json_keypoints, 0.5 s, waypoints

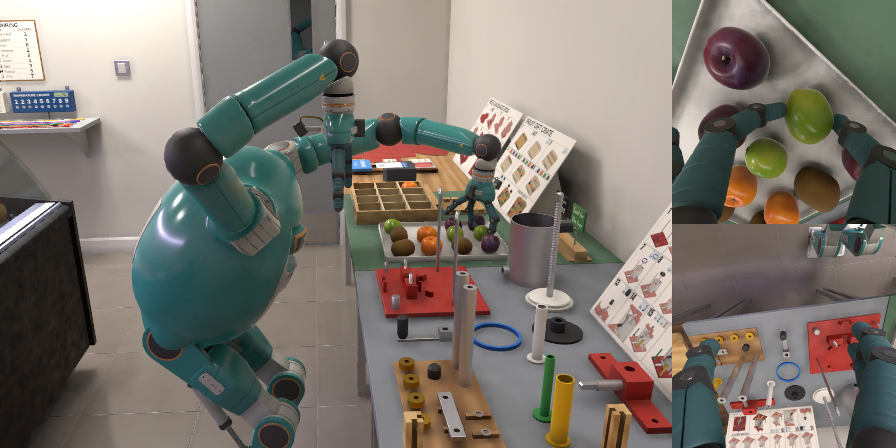R 288 -350 307, 0 0 -100, 0 100 0, 126, tips 0 -75 146, 12 74 147, -12 74 147. L 636 200 37, -7 8 -99, 62 -77 -11, 92, tips 0 55 145, 12 -5 143, -12 -103 128. Base. Camera 346 -1449 629, -6 94 -33, 100 5 -2
{"right": {"points": [287.7, -350.4, 427.4, 287.8, -423.5, 307.4, 287.8, -277.4, 307.4], "thumb": [0.0, -74.9, 145.6], "index": [11.5, 73.6, 146.7], "middle": [-11.5, 73.6, 146.7]}, "left": {"points": [644.1, 190.8, 156.5, 670.9, 156.8, 31.2, 600.7, 243.9, 43.0], "thumb": [0.0, 55.4, 145.3], "index": [11.5, -5.3, 143.4], "middle": [-11.5, -103.1, 128.1]}, "base": [0.0, 0.0, 0.000]}

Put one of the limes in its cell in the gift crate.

{"right": {"points": [287.2, -351.3, 427.5, 287.3, -424.3, 307.5, 287.2, -278.2, 307.5]}, "left": {"points": [643.7, 191.2, 176.5, 666.8, 162.5, 52.2, 604.9, 238.2, 62.1], "thumb": [0.0, 49.0, 145.4], "index": [11.5, 3.8, 139.1], "middle": [-11.5, -103.2, 128.0]}, "base": [-0.4, -0.3, 0.000]}
